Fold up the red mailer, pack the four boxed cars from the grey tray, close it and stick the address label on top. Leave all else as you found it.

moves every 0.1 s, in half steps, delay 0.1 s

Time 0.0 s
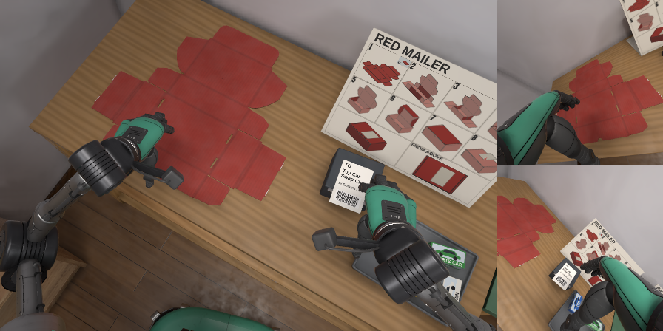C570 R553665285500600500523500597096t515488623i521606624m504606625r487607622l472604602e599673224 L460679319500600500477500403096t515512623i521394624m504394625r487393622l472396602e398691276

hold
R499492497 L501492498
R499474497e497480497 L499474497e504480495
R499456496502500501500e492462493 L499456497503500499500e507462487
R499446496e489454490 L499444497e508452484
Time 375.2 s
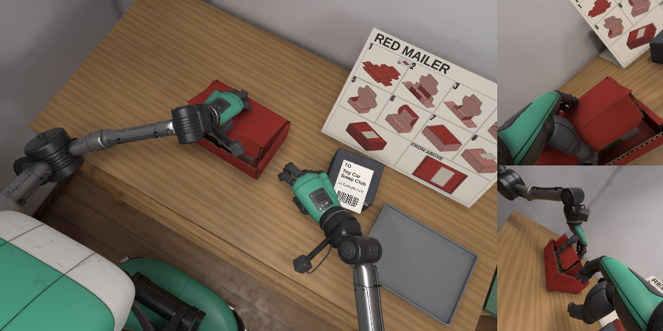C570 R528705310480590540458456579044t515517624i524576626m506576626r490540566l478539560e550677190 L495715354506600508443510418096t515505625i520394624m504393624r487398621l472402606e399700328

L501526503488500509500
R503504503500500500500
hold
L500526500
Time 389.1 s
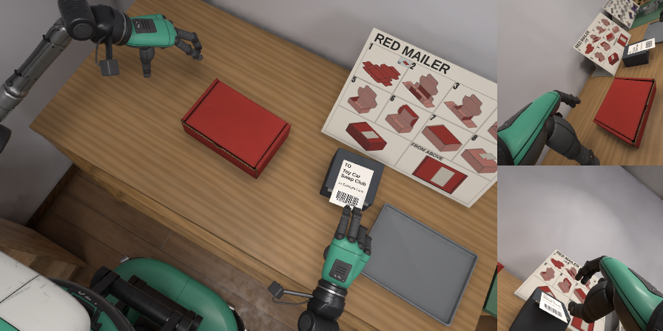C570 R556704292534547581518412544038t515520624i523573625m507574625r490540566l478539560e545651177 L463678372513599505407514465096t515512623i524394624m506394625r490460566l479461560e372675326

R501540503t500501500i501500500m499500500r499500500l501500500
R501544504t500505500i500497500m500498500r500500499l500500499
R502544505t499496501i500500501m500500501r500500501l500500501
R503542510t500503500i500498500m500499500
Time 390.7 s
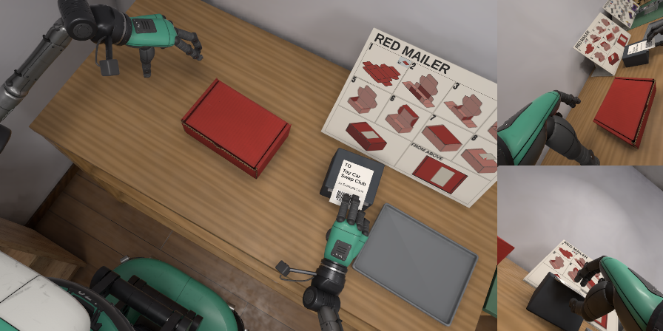C570 R561720304534547582518412543029t515525624i523569625m506569626r490540566l479539560e545667188 L463678372513599505407514465096t515512623i524394624m506394625r490460566l479461560e372675326

Rt500504500i500495500
R497500501t500506500i500495500m500494500
Rt500506500i500495500m500494500
Ri500495500m500494500
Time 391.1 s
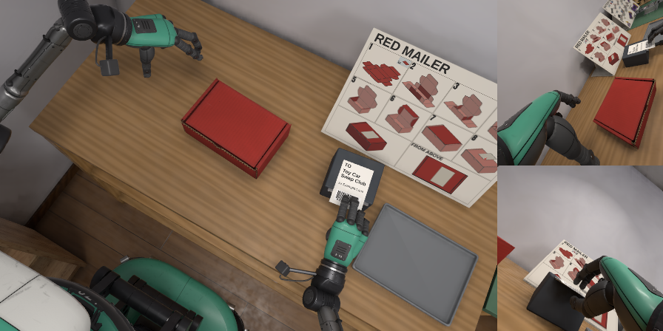C570 R561720304534547582518412543014t515532625i524561625m506560626r490540566l479539560e545667188 L463678372513599505407514465096t515512623i524394624m506394625r490460566l479461560e372675326

Rt500505500i500495500m500494500
Rt500506500i500495500m500494500
Rt500506500i500495500m500494500
Rt500506500i500494500m500495500
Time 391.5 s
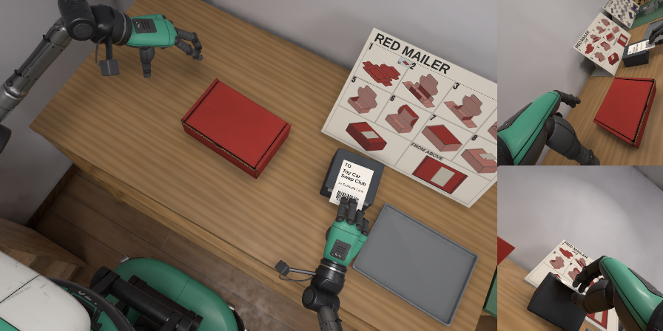C570 R561720304534547582518412543003t515537625i524556626m506554626r490540566l479539560e545667188 L463678372513599505407514465096t515512623i524394624m506394625r490460566l479461560e372675326

Ri500494499m500499499
Rt500507497i499498498m500496497r500500499l500500499
Rt501514495i499496498m500493496r500500497l501500497
Rt502518492i498493496m499490495
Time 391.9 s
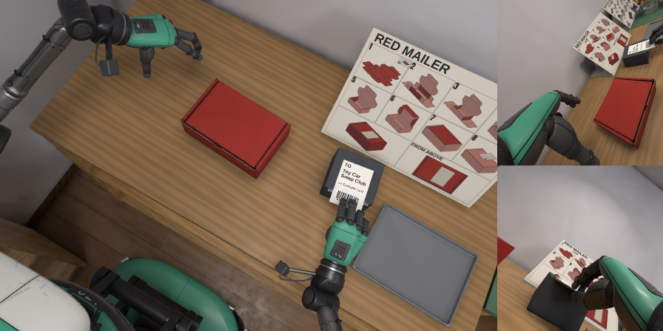C570 R561720304534546582517411543000t515540624i523554625m507554625r490540565l479539559e545667188 L463678372513599505407514465096t515512623i524394624m506394625r490460566l479461560e372675326

R499500497t502516493r500500497l501501497
R498500495t501515494i498493497r500500497l501500497
R495496490t502514495r500500497l500500498
R493482483r500500497l500500498
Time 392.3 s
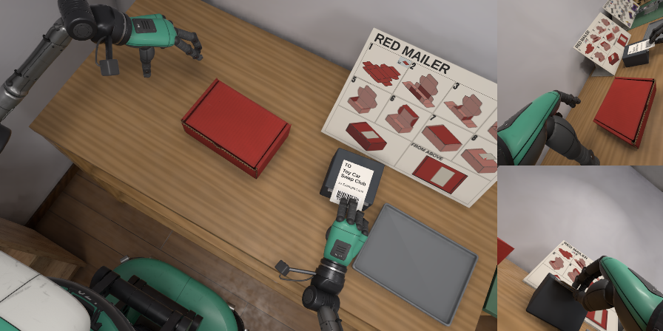C570 R561719304534546582517411543000t515542624i523554625m506554626r490540561l479539555e545667188 L463678372513599505407514465096t515512623i524394624m506394625r490460566l479461560e371675326

R491468478
R493454478r500501497l500501498
R495444490
R497428503
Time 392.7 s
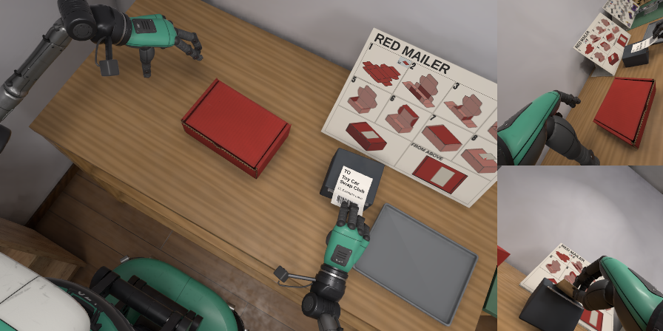C570 R560711300534547581518412543000t515542624i523553625m506552625r490541558l479540553e546660183 L463678372513599505407514465096t515512623i524394624m506394625r490460566l479461560e372675326

R500416513r499501498l500501498
R502420513
R501434509
R501462504t501513495r500502499
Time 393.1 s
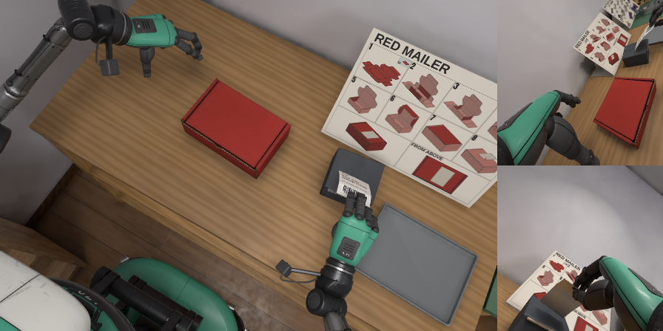C570 R560696302534547582518412543000t515542624i523553625m506552625r490541556l478541551e546653180 L463678372513599505407514465096t515512623i524394624m506394625r490460566l479461560e372675326

R501486503
hold
hold
hold
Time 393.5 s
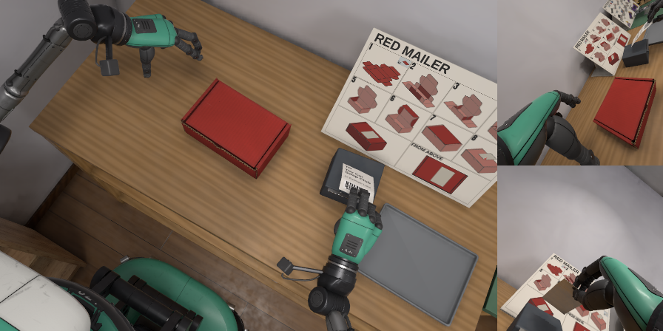C570 R560694303534547582518412543000t515542624i523553625m506552625r490543556l478541551e546652180 L463678372513599505407514465096t515512623i524394624m506394625r490460566l479461560e372675326

R478498513500502500500 L516512497500508500500t500490501i500506501m500506500
R458498529500506500500 L536530496499514502500t500485501i500511501m500511500
R434496547500508500500 L559550496499520502500t500485501i500511500m500512500
R423496555500510500500e505552553 L575560497499526502500t500488500i500507499m500512500
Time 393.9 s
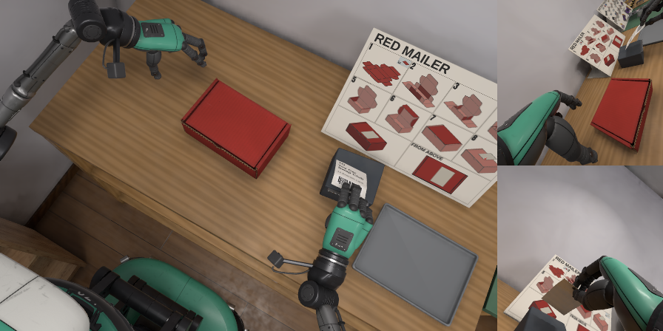C570 R551694309537547580519412543000t515542624i523553625m506552625r490543556l478541551e547658183 L471685371512599503404512475075t515497624i523407626m506406625r490460566l479461560e377676326

R415492561500510500500 L584564496499528502500t500487500i500508499m500512500
R411490564500510500500 L585560494501530503500t500486500i500512500m500512500
R410492561500512500500 L583560494501528503500t500487500i500512500m500512500
R408492561500512500500t500513494l500501500 L577554493502526501500t500490500i500512500m500512500
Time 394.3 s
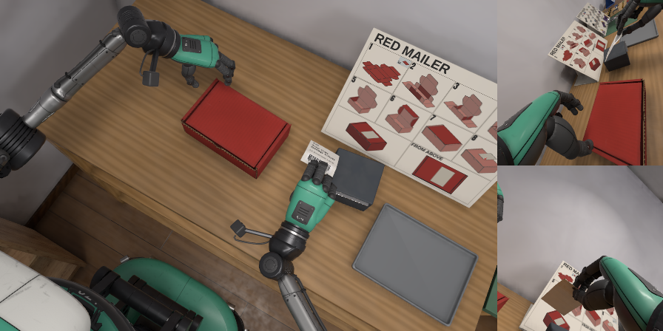C570 R536692320543547577522412541000t515542624i523553625m506552625r490543556l478541551e546671198 L486696370510599500401510492049t515483624i523418625m506419625r490460566l479461560e392676326

R408496562500512500500e469568597 L551536495500518500500t500491500i500512500m500512500
R406498566500510500500 Lt500492500i500512500m500512500
R406500566500510500500 Lt500491500i500512500m500512500
R409504565500508500500 Lt500490500i500512500m500511500
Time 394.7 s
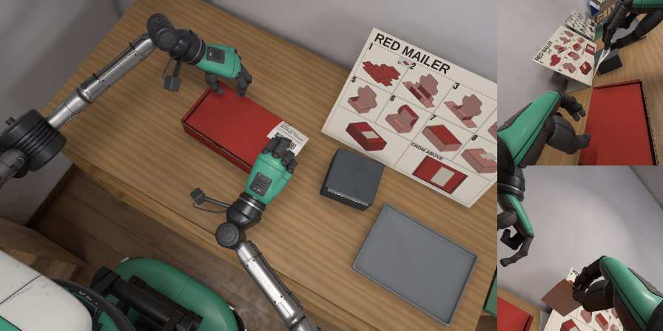C570 R515692335549547573526412539000t515541623i523553625m506551625r490543556l478542551e538684218 L493701369510599499401510501020t515471625i523435626m506436626r490460566l479461560e399675325

R417514560500506500500 Lt501491498i500505499m500504499r500499499l500500499
R427524555e444530573 Lt501500500i500502500m500502500r500499500l500501500
R435532551e447522564 Lt500499500i500501500m500501500l500500501
R442534549e448518556 Lt501487496i499508498m500508497r500500499l500500499
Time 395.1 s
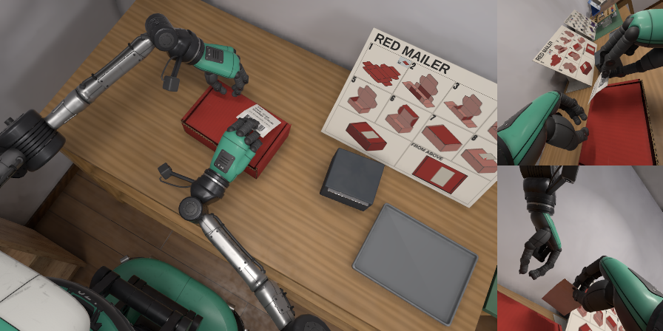C570 R502696345551547572527412538000t515541623i523553625m506551625r490543556l478542551e526692234 L493701369510599499401510500012t515467624i523439625m506440625r490459566l479461560e398675325

R461540531e459516532 Lt500499500i500502500m500502500r500501500l500499500
R483542511e478512509 Lt500494498i500503499m500503499l500500499
R494544492497500501500e491510495 Lt501487494i499507497m500507497r500500498l501500498
R493540485497500503500 L506504494t500500501i500501500m500501500r500499500l501500500
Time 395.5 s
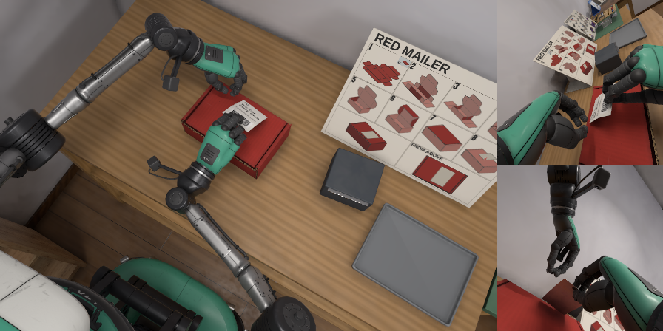C570 R497705349551547572527412539000t515541623i523553625m506551625r490543556l478542551e520694238 L493701369510599499401510500000t516457621i523445624m506446623r490460565l479461559e398675325

R491536484494500506500 L523524476t501495498i500503499m500503499r500499498l500500499
R492536487489500507500 L543550456t499509504i501496502m500495503r500500502l500500502
R493532491486500510500 L548562449m500495502l500500501
R496526494484500509500 L541560455
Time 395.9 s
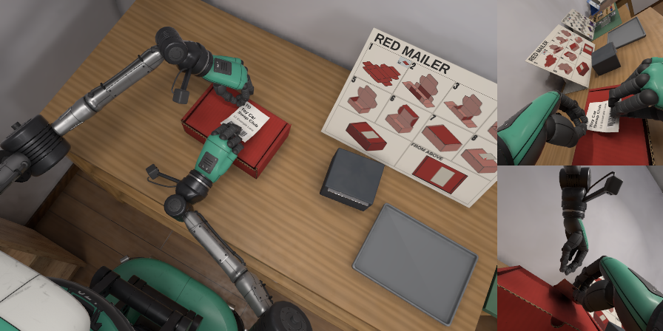C570 R495713346548556568532417546000t515541623i523553625m506551625r490543556l478542551e519696236 L500710362510599499401510500005t515463624i524442625m506442625r490460566l479461559e401679322

R497518497486498510500 L525548473
R496512499488498509500 L512540485
R498506499492500506500 L504528495
Rt499510496i499496498m500495497 L503522497
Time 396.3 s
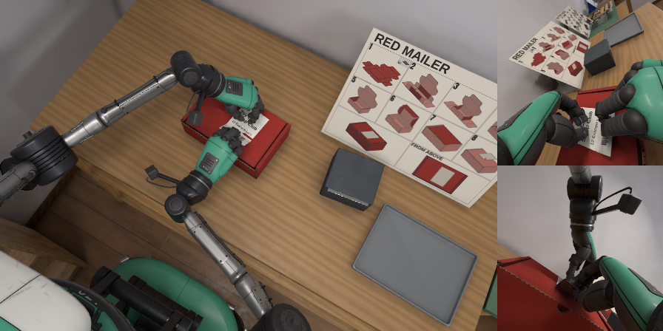C570 R494716346544562564535422551000t515541623i523553624m506551625r490543556l478542551e518697236 L503717359510599499401510500007t514464625i524442626m506441626r490460566l479461559e403682319

R503494503t500504499i500499499m500498499
R504486506t500499500i500501500m500501500 L501514498t501500499
R500484500t500499500i500502500
R493484489i500501501
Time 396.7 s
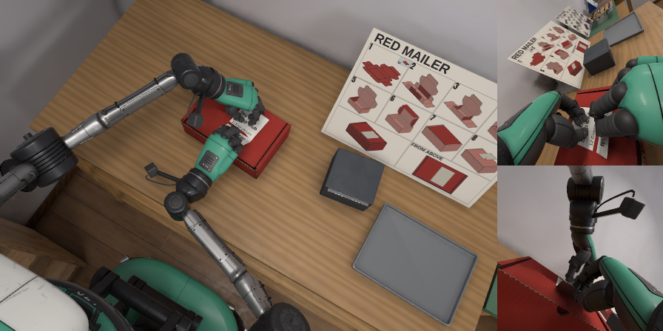C570 R495714346545563563536422552000t515538624i523554624m506552625r490543556l478542551e519696236 L503717359510599500401510500008t514465624i524442626m506441626r490460566l479461559e403682319

R488482479i500501500m500501500
R483478475t500500499i500504500m500504500
R482478474t500494498i500510500m500512500r500499502l500500502 Lt497501501
R480476472t500489498i501514501m500516501r500498506l501498505e506498494
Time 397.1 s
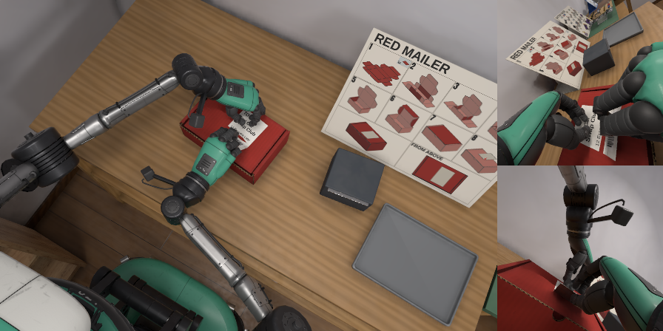C570 R493712342545563563536422552013t515530625i523558624m506557625r490543556l478542551e519697234 L504717358510599499401510500006t520463623i524442626m506441626r490460566l479461559e403682319

R474476465t500491498r500498504l501497506e505498493 Lt494503501
R474472459t500495498r500498506l500499503 L494512500t493504501
R502462452499492502500t499500498r500499505l500500502 L478514479t491505501
R543450445497484503500t499503498l500500502 L461516454t491506501
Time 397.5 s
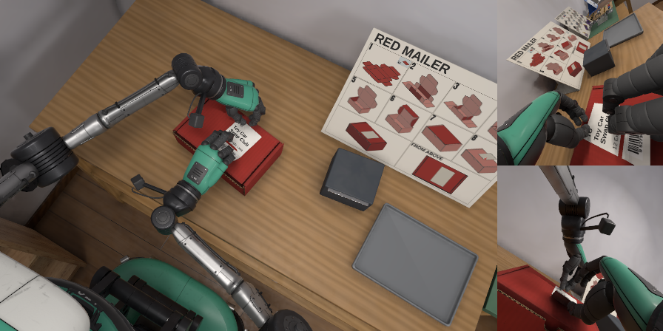C570 R490707335544563564535422552036t517518624i524569625m506569626r490540563l478540556e522696231 L502717357511599499401511500004t518460623i524442626m506441626r490460566l479461559e402683319

R568446440494482504500t498504499 L456516438t492507502
R571448438494482504500t497506500r500500501 L465514437t494510503
R559458447495484502500t496505500l501500501 L499514461t497511503
R548468462496488501500t495504501 L534514495t499511503
